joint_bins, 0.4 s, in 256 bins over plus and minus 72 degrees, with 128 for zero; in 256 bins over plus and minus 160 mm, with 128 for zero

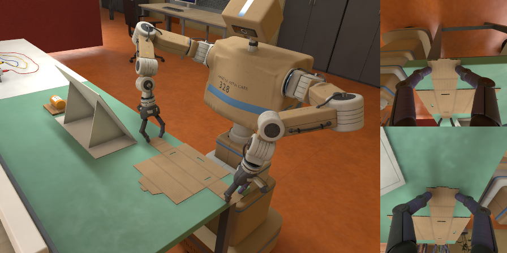R joints 116 31 -126 107 -47 16 -13, 399 -183 16, 0 26 -97, -100 2 1, 47, tips 0 -33 146, 0 31 146. L joints 110 46 -117 100 -61 18 -35, 409 278 16, -1 -26 -97, 100 -2 -1, 47, tips 0 32 145, 0 -32 146. Torso joints 380. Base. Camera 1053 690 695, -61 -62 -49, -73 68 6

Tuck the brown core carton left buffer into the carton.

131 121 129 127 123 129 133 65 128 131 126 128 123 126 130 124 128 130 124 125 133 66 128 128 128 128 128 128 128 128 128 128
